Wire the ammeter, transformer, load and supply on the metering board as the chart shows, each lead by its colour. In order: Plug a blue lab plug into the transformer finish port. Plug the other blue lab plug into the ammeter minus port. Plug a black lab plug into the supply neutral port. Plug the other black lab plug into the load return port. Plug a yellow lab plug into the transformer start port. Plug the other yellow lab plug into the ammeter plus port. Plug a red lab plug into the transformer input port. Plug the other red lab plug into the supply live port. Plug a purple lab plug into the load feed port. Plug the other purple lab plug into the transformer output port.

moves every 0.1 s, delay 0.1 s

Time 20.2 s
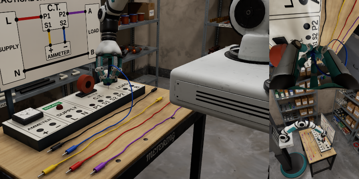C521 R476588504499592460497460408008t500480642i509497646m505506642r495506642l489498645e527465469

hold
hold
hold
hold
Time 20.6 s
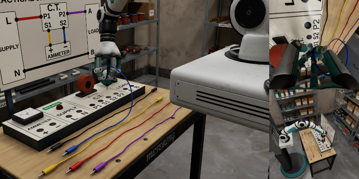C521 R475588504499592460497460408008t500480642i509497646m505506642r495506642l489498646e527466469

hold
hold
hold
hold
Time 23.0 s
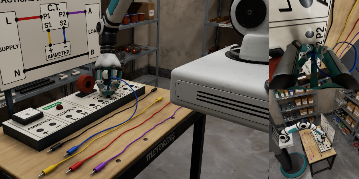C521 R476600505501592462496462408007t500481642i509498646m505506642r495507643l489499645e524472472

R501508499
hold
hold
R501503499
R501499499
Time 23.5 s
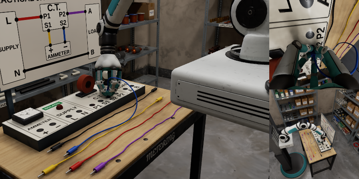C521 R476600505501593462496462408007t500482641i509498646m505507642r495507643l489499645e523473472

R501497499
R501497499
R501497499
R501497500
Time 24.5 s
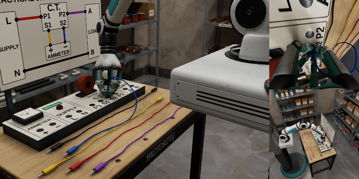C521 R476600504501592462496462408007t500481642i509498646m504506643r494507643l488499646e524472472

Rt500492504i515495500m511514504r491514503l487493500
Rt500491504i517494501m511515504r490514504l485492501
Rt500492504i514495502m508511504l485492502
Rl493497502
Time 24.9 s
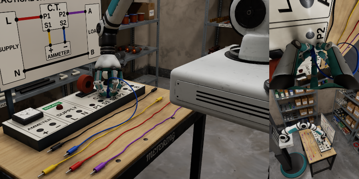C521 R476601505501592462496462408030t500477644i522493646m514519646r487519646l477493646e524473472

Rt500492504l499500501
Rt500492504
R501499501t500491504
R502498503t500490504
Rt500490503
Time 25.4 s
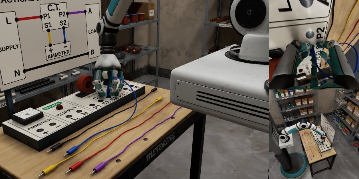C521 R476600505501592462496462408035t500476646i526492646m516521647r484522647l474491647e524473472

Rt500491503
hold
R501501500
Rt500492503
R501498500
R501493500
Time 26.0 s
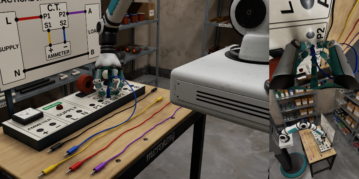C521 R476600505501593462496462408037t500473647i526492646m516521647r484522647l474492647e524473472

R502483500t500493502
R502471499t500500499i501500500m501502500r499501500l499500500
R501455495500502500500t500501498i504499500m503504500r497504500l496499500
R500446489500506500500t500499498i507498500m505507500r495507500l492497500
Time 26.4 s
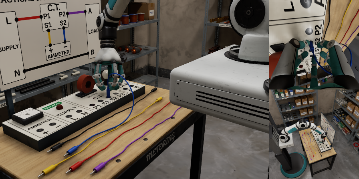C521 R476590505501593462495462408043t500466649i527492646m516522647r484522647l474492647e527464468

R500454476501517500500t500494498i510497500m506509500r494509500l490497500
R500469463503529501500t500491499i511496500m507509500r493509500l489496500
R500484459504536501500t500490500i511496500m507510500r493509500l489496500
R500493460503539501500t500489500i511496500m507510500r493509500l489496500
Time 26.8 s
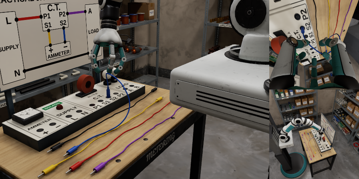C521 R475574495491594466472465411060t500461647i536489646m522530647r478530647l464488647e534450458

R499498462503540500500t500489500i511496500m507510500r493510500l489496500
R499499463504539500500t500489500i511496500m507509500r493510500l489497500
R499499465504536499500t500489500i511496500m507509500r493510500l489497500
R500499467503534499500t500489500i511497500m507509500r493510500l489497500
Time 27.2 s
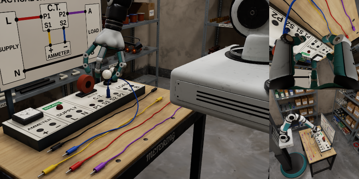C521 R474572478474595483425469441088t500448647i549484646m530542647r470542647l451484647e542438443

R499499472502529499500t500489500i512497500m507510500r493509500l488496500
R500499478501523499500t500490500i511497500m506509500r494509500l489496500
R500499481501519499500
R500499482501518499500
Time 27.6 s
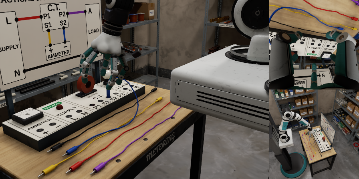C521 R474572465472596500406473482118t500432647i564480647m539554647r461554647l436479647e545433430

R500499483501519499500
R499499483501518498500
R500500483501517498500
R500500484501518499500
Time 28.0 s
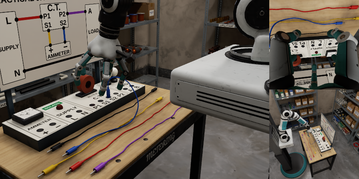C521 R473572459475597509403475504122t500431647i566479647m540556647r460556647l434478647e546432426

R499499484500518499500
R499500482500519498500
R498501480500522498500
R497501479500523498500
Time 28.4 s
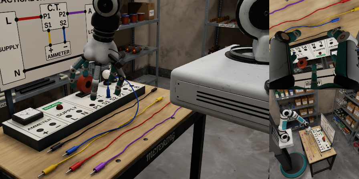C521 R473573451481597516407477530122t500431647i566479647m541556647r460556647l434478647e544432422

R497502478500524498500
R495504473500530497500
R492505468499536496500
R491507466498539496500
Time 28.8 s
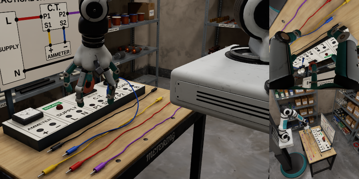C521 R471574441493597522426480564122t500431647i566479647m541556647r460556647l434478647e539434418

R490508466498540497500
R489509466497540497500
R489509467496540497500
R489509467496540497500
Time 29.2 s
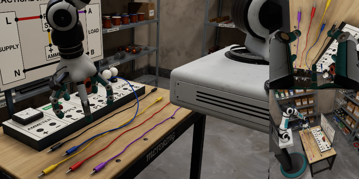C521 R466578425511598518475485596122t500431647i566479647m541556647r460556647l434478647e527440413

R489511467496539498500
R489517466496538499500
R489524467496535500500
R492532474497524500500
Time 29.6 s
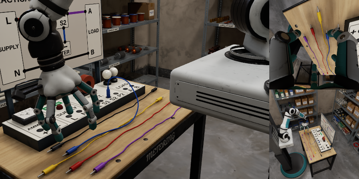C521 R461585408522598501540490591122t500431647i566479647m541556647r460556647l434478647e514449410

R496537483498513501500
R499532492
R500524498499501501500
R501519500
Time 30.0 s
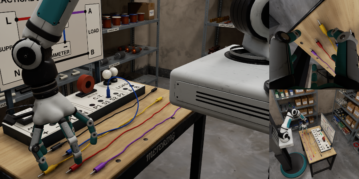C521 R459599401522597495556492582122t500431647i566479647m541556647r460556647l434478647e508456408

R501516501
R501512501
R502509500
R503504499
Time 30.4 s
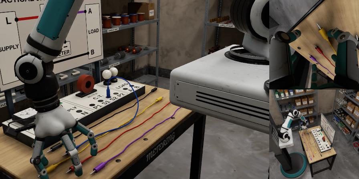C521 R459606401522597494556493582122t500431647i566479647m541556647r460556647l434478647e504461408

R505501498
R508499496
R511499493
R511499492
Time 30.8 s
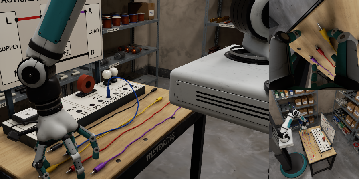C521 R460608400521598494556493582122t500431647i566479647m541556647r460556647l434478647e504461408

R510497494t500504500i498500500m499499500r500499500
R507491497t500508500i495501500m497496500r502496500l504501500
R502484502t500511500i492502500m495493500r504493500l507503500
R500481509500500501500t500509500i490503500m494492500r506491500l510503500
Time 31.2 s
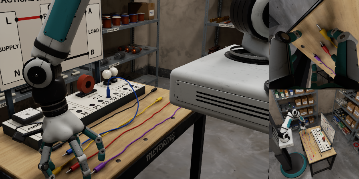C521 R464606397521598494556493582118t500435647i564479647m540555647r460555647l435478647e506459406

R499483515500499502500i489504500m494491500r507491500l510504500
R498488519500498504500t500503500i489504500m493491500r507491500l511503500
R497493522500498506500t500503500i489504500m493491500r507491500l511504500
R497496523500498507500t500506500i489504500m493491500r507490500l511504500
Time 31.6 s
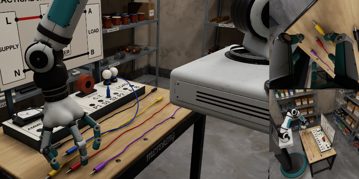C521 R463600403518598494555495583095t500443647i552483647m532545647r467545647l446483647e510454410

R497498524500498507500t500508500i489504500m493490500r507490500l511504500
R498499524500498506500t500510500i489504500m493490500r507490500l511503500
R498500523500499506500t500511500i489503500m493490500r507491500l511503500
R498501523500499507500t500511500i495501500m497495500r503496500l506502500
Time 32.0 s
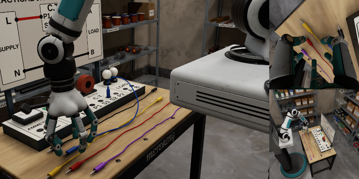C521 R461599414508599494553501585071t500452647i539488647m524533647r476533647l459487647e512451415

R498502523501498507500t500511500i495501500m497496500r503496500l506502500
R497502520501498506500t500503499i495502498m496495498r504495498l506502498
R498501517500499504500t500509496i484505494m490487494r510486494l516505494
R499502512t500503500i499500500m500499500r500499500l501500500
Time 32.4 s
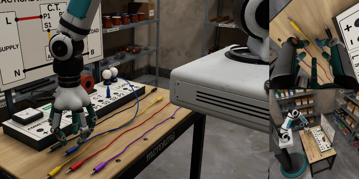C521 R458600423498600494550506586052t500464647i532490646m519527647r480527647l468489647e513451421

R500502508500500501500t500504499i497501499m498497499r502497499l504501499
R501501504t500497502i507498503m505506503r496506503l494498503
Rt500499501i503499502m502503501r498503501l497499501
Ri504499502m503504502r497504502l496499502
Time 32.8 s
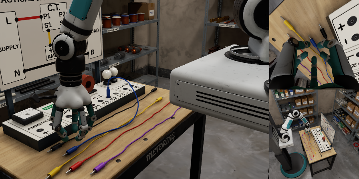C521 R458601427497600494550507586042t500468645i527491645m516522645r484522645l473491645e513452423

hold
Rl498500500
Rl499500500
hold
R502499501
hold
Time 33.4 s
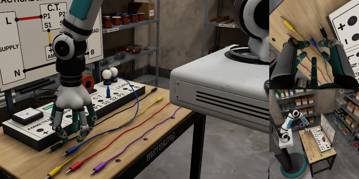C521 R458601427497600494550507586049t500467647i530490647m519526647r481526647l469490647e513452423

hold
hold
R500508499500504500500
R499516498500508501500
R500518499500507501500
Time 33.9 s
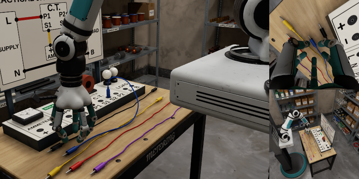C521 R458603427497600494552507585049t500467647i530490647m519526647r481526647l469490647e512453423

R501515500
R501512500
R501509500
R501506500
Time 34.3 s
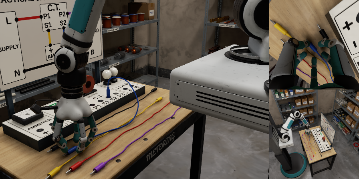C521 R457610427496600494557507582049t500467647i530490647m519526647r481526647l469490647e508457423

R502504500
R502504501i498501500m498498500r501498500l502501500
Ri495502500m497495500r503496500l505502500
R501504500m497495500
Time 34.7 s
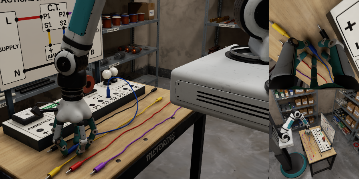C521 R457611427496600494557507582049t500466647i530490647m519526647r481526646l469490647e507458424

Rt500501500i495501500m496495500r500501500l505501500
Ri495501500m496495500l506501500
Ri495501500m496495500l505501500
Ri495502500m496495500l506502500
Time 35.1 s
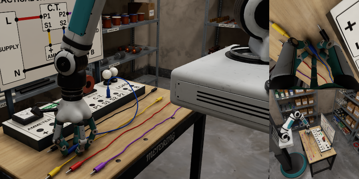C521 R457611427496600494557507582044t500466647i524492647m514519647r481526646l476492647e507459424

Ri495502500m496495500r500501501l506502500
Ri495502500m496495500r499501501l506502500
Ri494502500m496495499l506502499
Ri494502500m496494499l506502500
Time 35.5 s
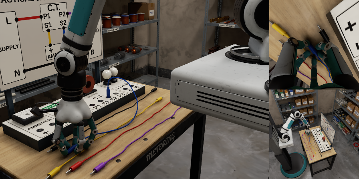C521 R457611427496600494557507582040t500466647i519494647m510514648r480527646l482494647e507459424

R502503500i494502500m496494499l506502500
R502502500i494502499m500499499l501500500
R502498500t500501500i494502499l500500499
R502492500i498501499m497496498r500501501l504502498
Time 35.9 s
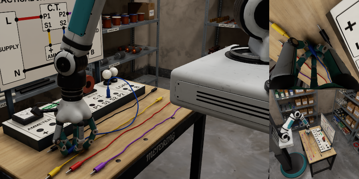C521 R457611427496600494557507582038t500466647i512496647m509512648r480526646l485495648e507458424

R501482500t500505498i494502496m494492496r503497499l510503496
R502476500i494502496m494492496r504496498l511503495
R502483500t500505498
R501493500
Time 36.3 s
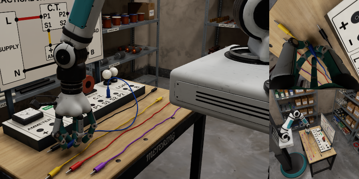C521 R457605427495600494557507582035t500467646i510497646m507511647r482525645l485496648e511454423

hold
hold
R501507500
R501514500
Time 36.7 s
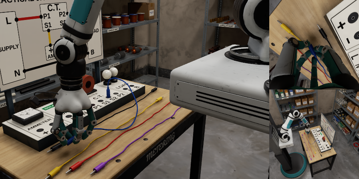C521 R457604427496600494557507582033t500467646i510497646m507511647r484523645l485496648e511453423

R501516500
R501514500t500503499i496501498m496494497l508502496
R502509500t500501500i498500499m499498499l503501499
Rt500499500i501500500m500501500l499500500
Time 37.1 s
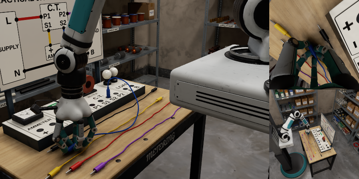C521 R457611427496600494557507582033t500467646i511497646m508511648r484523645l485496648e507458423

Rr499501500
Rt500499500i501500500m500501500
Rt500499500i501499500m501501499r499502500l499499499
Rt500497500i503499500m502502499r498503500l497499499
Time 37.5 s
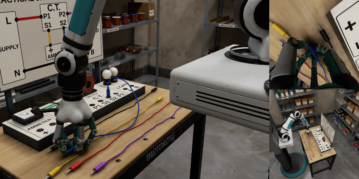C521 R457611427496600494557507582036t500466646i512497647m508513648r483524645l484495648e507458423

Rt500494500i508497500m505505499r496506501l493497499
Rt500494500i511496500m506507500r496505501l492497499
Rt500495500i512496500m507509500r497504501l491497499
R501497500t500498500i512496500m507509500r499501501l491497500
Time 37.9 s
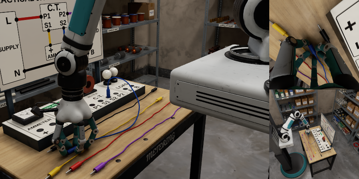C521 R457611427496600494557507582047t500461646i518495646m512516647r480528645l478493647e507458423

R501488500t500501500i509497500m505507500l493497500
R501478500t500502500r500499501
R501476501t500503500r501498500l498499500
R502480501t500503500
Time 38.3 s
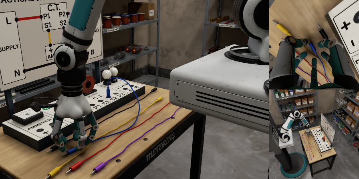C521 R457606427495600494557507582056t500460646i529491646m518525647r479530646l470490647e510455423

R502489500t500503500r502498500
Rr502498500
Rt500502500
Rt500503500
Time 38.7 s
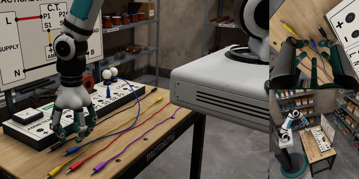C521 R458601427496600494557507582052t500464646i530490646m519526647r481527646l469490647e513451423

Rt500503500
R502503500500505500500t500503500
R503507499500510500500
R503509499500511500500
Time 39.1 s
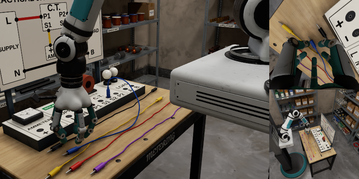C521 R458603427495600495563507577049t500467646i530490646m519526647r481526646l469490647e512452423

R503509499500511500500
R502511500500507500500
R502513500
R501512500
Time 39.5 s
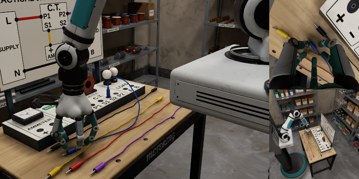C521 R458608427495600495571507570048t500468646i530490646m519526647r481526646l469490647e509456423

R501510500
R501507500
R502504501
R502503501
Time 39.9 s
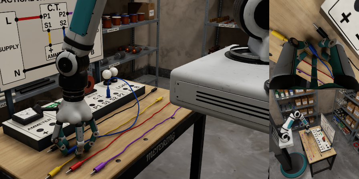C521 R458611427495600495571507570049t500467646i530490646m519526647r481527646l469490647e507458423

Rt500500501i497501501m498497500r501498501l503501500
Ri496501501m497496500r502497501l505502500
R502503500500500500500i495501500m497496500
Rt500501500i494502500m497495500r500499500l505502500
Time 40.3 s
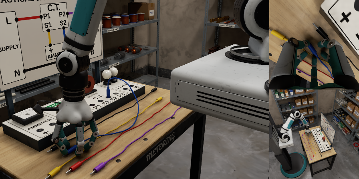C521 R458611427495600495571507570047t500466647i528491647m517523647r482526647l472491647e507458423

Rt500501499i494502499m497495500l505502500
Ri494502500m497495500l505502500
Ri494502500m496495500r500500501l505502500
Ri495502500m496495500r499500501l506502500
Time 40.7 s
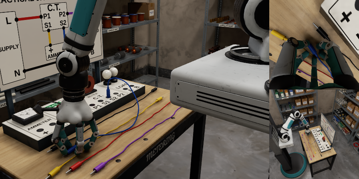C521 R458611427495600495571507570043t500465647i521493647m514518647r482526646l476492647e507458423

R501502501i494502499m496495499r499500500l502501499
Ri494502499m496495499r499500500
Ri495501500m496495500
Ri496501500m499500500
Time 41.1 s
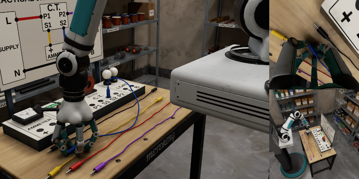C521 R458612427495600494571507570038t500466646i515495646m509513647r482526646l477492647e507458423

Ri495501500
Ri495502500m501501499l501501499
R501499501i495502500
R501495501i494502501
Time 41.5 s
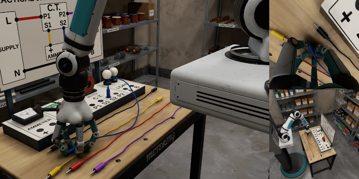C521 R458612427495600494571507570038t500466646i510497647m509512646r482526646l476492647e507458423

R502486500i493502501
R502476500i493502500l500499500
R501478500i493502498
R501489500t500501500i496502499m500499500r501499500l501500500
